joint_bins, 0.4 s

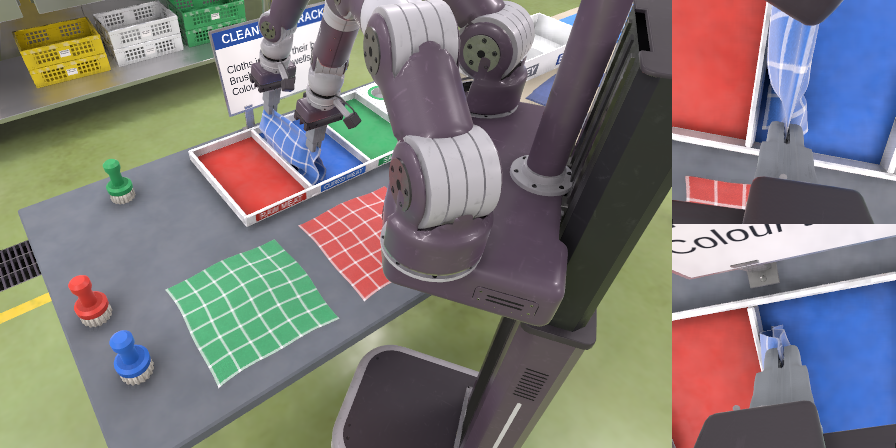R joints 13 51 18 78 -3 21 23, 558 -307 104, 21 -6 -98, -54 -84 -6, 3. L joints -52 52 18 73 -16 27 32, 397 -203 104, 20 -6 -98, -54 -84 -6, 2. Torso joints 780. Base. Camera 18 644 758, 26 -67 -70, -93 -36 1

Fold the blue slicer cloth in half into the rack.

146 127 139 130 194 115 51 10 111 147 125 106 101 147 164 10 128 128 128 128
